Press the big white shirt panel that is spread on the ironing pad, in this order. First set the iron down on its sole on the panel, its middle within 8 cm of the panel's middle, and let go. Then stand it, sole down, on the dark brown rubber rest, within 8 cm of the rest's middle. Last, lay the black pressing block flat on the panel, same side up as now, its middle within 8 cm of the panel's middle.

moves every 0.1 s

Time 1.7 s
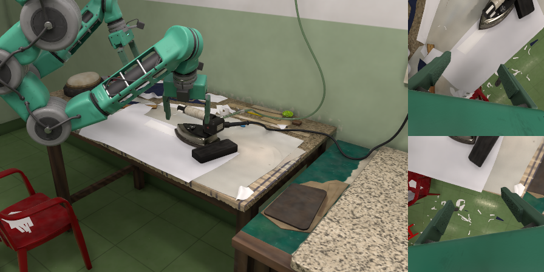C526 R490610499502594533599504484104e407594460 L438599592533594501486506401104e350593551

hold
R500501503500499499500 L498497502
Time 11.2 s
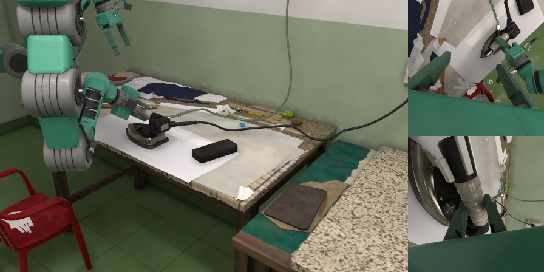C526 R450641576560562550540422548037e419610450 L426584601533594501486506401104e346581553

hold
hold
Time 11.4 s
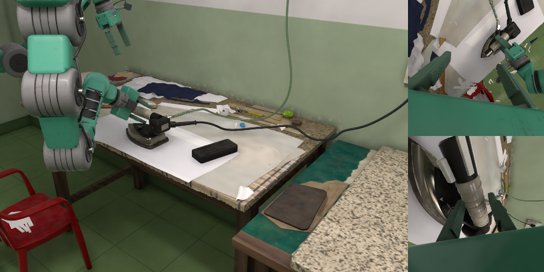C526 R450641576560562550540422548052e419610450 L426584601533594501486506401104e346581553

hold
R499499498
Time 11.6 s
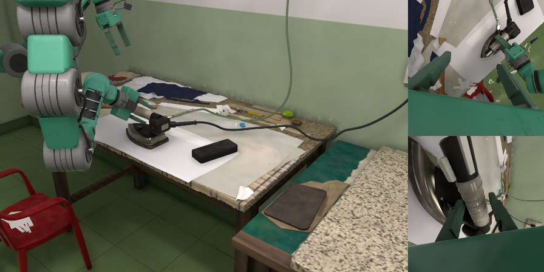C526 R450641576560562550540422548052e419610450 L426584601533594501486506401104e346581553

R495495496
R490490492
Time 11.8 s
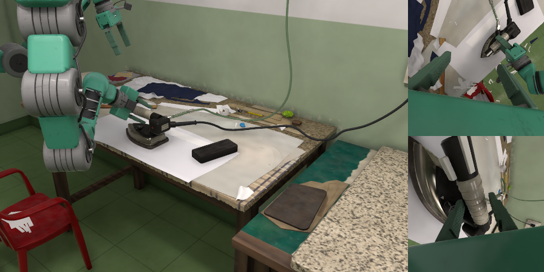C526 R449640575560562550540422548052e419610449 L426584601533594501486506401104e346581553

R486485488
R485483487
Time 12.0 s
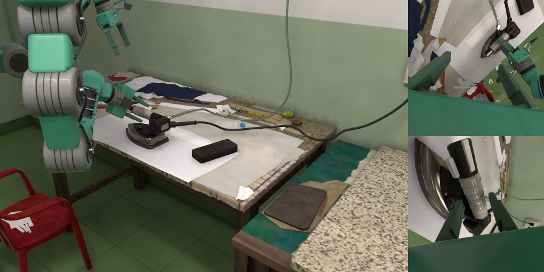C526 R446637572560562550540422548052e419610448 L426584601533594501486506401104e346581553

R487486489
R492490494
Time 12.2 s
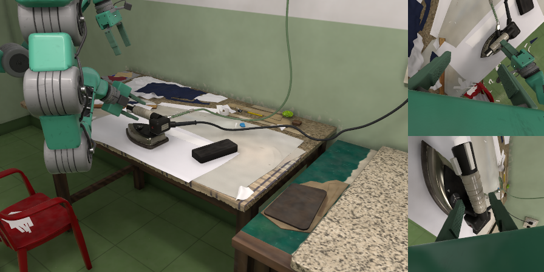C526 R444635570560562550540422548052e420609446 L426584601533594501486506401104e346581553

R496495497
hold
